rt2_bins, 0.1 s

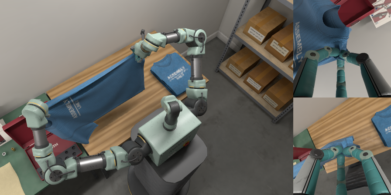R 455 -116 1371, 53 1 -85, -73 -50 -46, 3, tips 0 -8 145, 4 7 144, -12 4 141. L 453 475 1372, 54 1 -84, 0 100 1, 4, tips 0 0 144, 11 -9 142, -11 -10 145. Base. Camera -277 410 2445, 38 -32 -87, -61 -79 2

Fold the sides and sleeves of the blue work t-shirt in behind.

0 138 120 128 129 124 128 216 128 128 128 128 128 128 128 128 128 137 120 128 128 125 128 216 128 128 128 128 128 128 128 128 128 128 128 128
